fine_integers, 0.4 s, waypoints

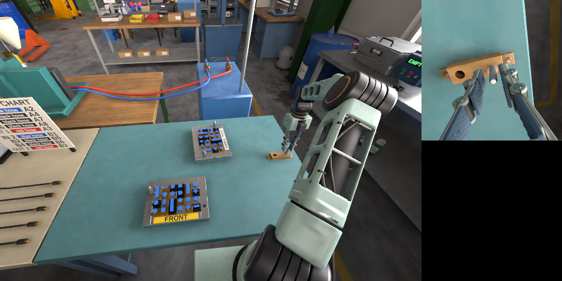R 532 -308 68, -15 0 -99, 6 -100 0, 26. Base. Camera 1 128 702, 69 -6 -72, -8 -100 0
53153,-30797,6775,31311,921,-2343,2584,0,0,0

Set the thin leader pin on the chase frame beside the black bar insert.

53216,-30808,6831,31304,922,-2308,0,-5,20,-1
